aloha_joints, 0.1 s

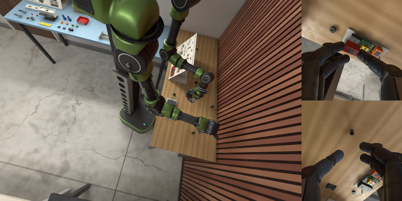R joints -7 13 86 30 -72 131, 584 -104 177, 0 0 -100, -59 -81 0, 27, tips 0 -23 145, 12 22 147, -12 22 147. L joints -14 -7 110 28 -86 147, 387 80 180, -27 0 -96, 56 -81 -16, 15, tips 0 17 145, 12 -20 147, -12 -10 144. Torso joints 818. Base. Camera 254 -494 1069, -11 39 -91, 86 50 11
[-0.253, -0.114, 1.923, 0.483, -1.499, 2.571, 0.12, 0.000, 0.017, 0.145, 0.012, -0.020, 0.147, -0.012, -0.010, 0.144, -0.128, 0.225, 1.508, 0.516, -1.257, 2.284, 0.22, 0.000, -0.023, 0.145, 0.012, 0.022, 0.147, -0.012, 0.022, 0.147, 0.818, 0.000, 0.000, 0.000]

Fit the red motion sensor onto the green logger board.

[-0.442, -0.199, 1.888, 0.477, -1.297, 2.655, 0.00, 0.000, 0.010, 0.142, 0.012, -0.007, 0.143, -0.012, -0.009, 0.144, -0.128, 0.226, 1.507, 0.516, -1.257, 2.284, 0.22, 0.000, -0.023, 0.145, 0.012, 0.022, 0.147, -0.012, 0.022, 0.147, 0.818, 0.000, 0.000, 0.000]
